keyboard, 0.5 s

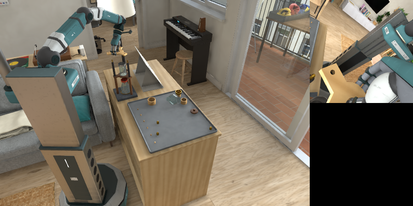R -319 695 1518, -13 99 3, -33 -2 -94, 20, tips 15 27 124, 22 62 125, 4 62 125. Base. Camera 1094, -2 62 79, 100 4 0

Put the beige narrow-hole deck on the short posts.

> d12 f27 e1 x15
